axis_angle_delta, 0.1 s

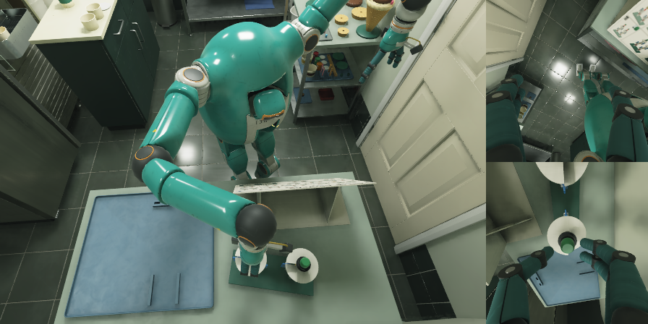R 528 -355 273, -2 -3 -100, 75 -66 1, 40, tips 0 -29 146, 12 28 147, -12 28 147. L 300 321 360, 0 0 -100, 0 -100 0, 126, tips 0 75 145, 12 -74 147, -12 -74 147. Base. Camera 636 -428 939, -44 26 -86, 56 83 -3

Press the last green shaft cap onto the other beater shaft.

right position: -1.2 -0.6 1.9; rotation: 0.73 -0.63 -0.25 5.3; gripper: 4.7; thumb: 0.0 -0.4 0.0; index: 0.0 0.4 0.0; middle: 0.0 0.4 0.0
left position: 0.0 0.0 0.0
base: 0.0 0.0 0.0
